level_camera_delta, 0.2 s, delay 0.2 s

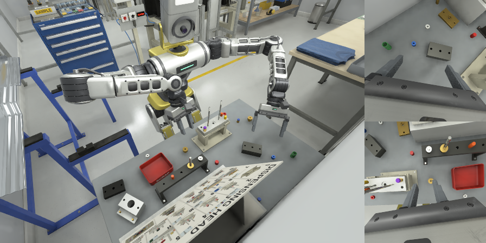R -6 550 473, 23 94 -24, -74 1 -68, 36. L 359 630 509, -18 82 -55, -95 0 31, 109. Base. Camera 714, -3 73 68, 100 5 0

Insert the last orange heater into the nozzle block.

R440507421503494503500 L500500500500500500500
